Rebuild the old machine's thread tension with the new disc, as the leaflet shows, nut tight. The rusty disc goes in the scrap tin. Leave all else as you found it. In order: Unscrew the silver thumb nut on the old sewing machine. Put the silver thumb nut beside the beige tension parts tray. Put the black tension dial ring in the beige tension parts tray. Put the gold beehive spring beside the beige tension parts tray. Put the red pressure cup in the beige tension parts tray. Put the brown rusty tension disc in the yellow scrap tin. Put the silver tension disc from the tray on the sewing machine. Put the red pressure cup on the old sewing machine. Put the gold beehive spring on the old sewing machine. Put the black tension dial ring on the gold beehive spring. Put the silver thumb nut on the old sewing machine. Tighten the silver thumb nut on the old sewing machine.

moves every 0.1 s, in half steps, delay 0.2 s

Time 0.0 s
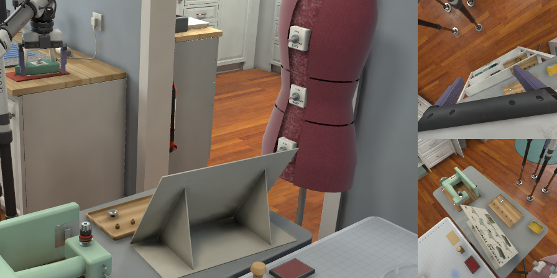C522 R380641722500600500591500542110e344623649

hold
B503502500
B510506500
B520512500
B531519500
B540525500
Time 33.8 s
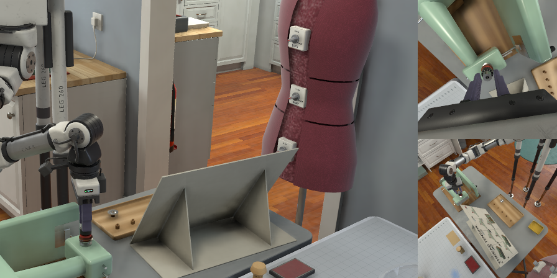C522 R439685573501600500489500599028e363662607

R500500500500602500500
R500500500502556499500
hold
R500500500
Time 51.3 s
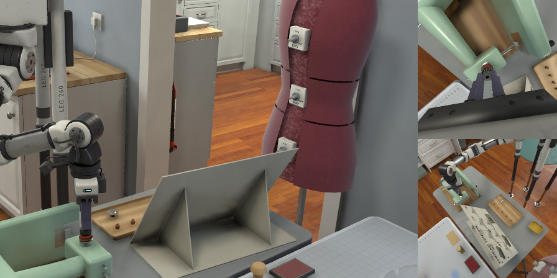C522 R439685573501600501455500589017e359655604

R500500500500384500500
R500500500500384500500
R500500500500384500500
R500500500499384498500
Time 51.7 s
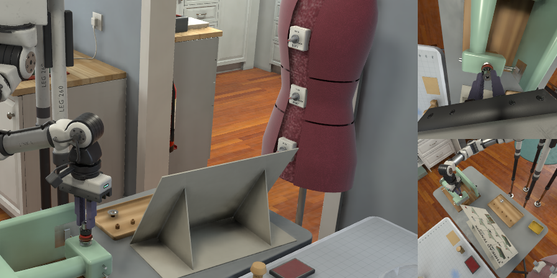C522 R439685573500600501404500526017e358650603

R500500500499384498500
R500500500500382500500
R500500500500408500500
R500500500500454500500
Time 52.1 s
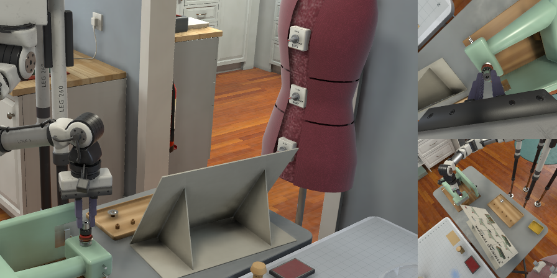C522 R439685573500600501416500446017e356647602

hold
R500500500500498500500
hold
hold
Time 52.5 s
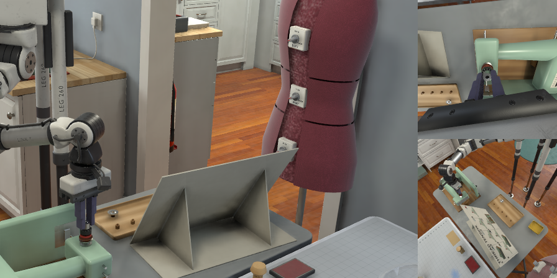C522 R439685573499600501437500423017e356646602

R500498500e498492499
R500496500e495486497
Re497488497
hold
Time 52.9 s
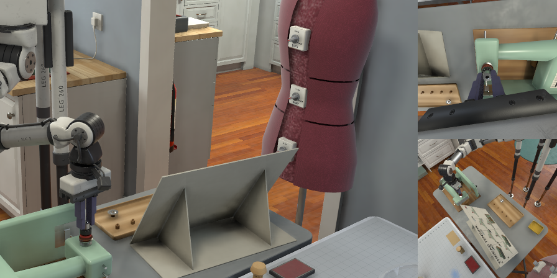C522 R439685573499600501437500422017e356644601

hold
hold
R500500500500500500511
hold
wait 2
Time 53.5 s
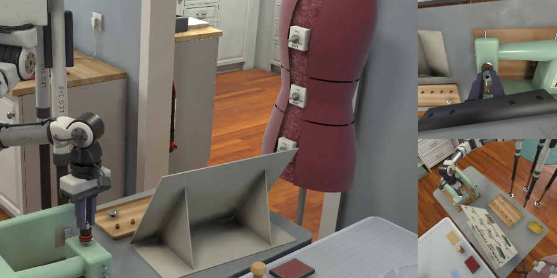C522 R439685573499600501437500422019e355644601

hold
hold
R500500500500526500500
R500500500500574500500
R501500502500610500500
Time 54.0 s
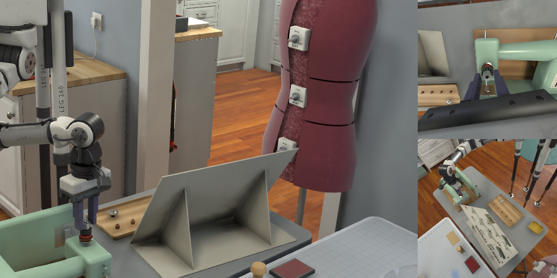C522 R439685573499600501436500423028e356644601

R500500500500624500500
R500500500500626500500
R500502500500624500500
R500500500500624500500
